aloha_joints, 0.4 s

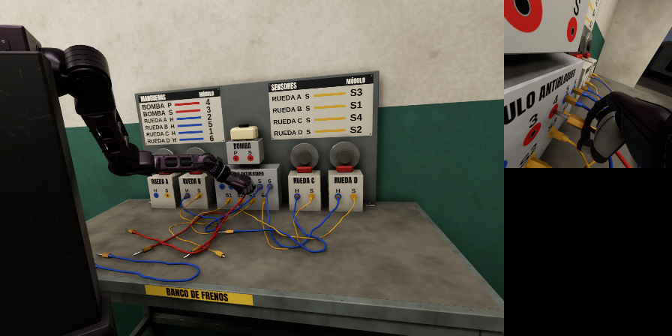R joints 41 4 98 84 -61 -34 56, 251 -614 88, 21 -38 -90, -67 -72 15, 1, tips 15 28 90, 17 45 92, 5 38 53, -8 36 47, -18 35 42. Torso joints 885. Base. Camera -688 -199 423, 88 -41 -22, -44 -90 -7
[0.724, 0.070, 1.708, 1.458, -1.063, -0.600, 0.983, 0.01, 0.015, 0.028, 0.090, 0.017, 0.045, 0.092, 0.005, 0.038, 0.053, -0.008, 0.036, 0.047, -0.018, 0.035, 0.042, 0.885, 0.000, 0.000, 0.000]

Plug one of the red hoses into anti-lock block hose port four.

[0.727, 0.073, 1.708, 1.452, -1.071, -0.599, 0.988, 0.00, 0.016, 0.036, 0.087, 0.017, 0.038, 0.087, 0.005, 0.037, 0.054, -0.008, 0.035, 0.048, -0.018, 0.036, 0.042, 0.885, 0.000, 0.000, 0.000]
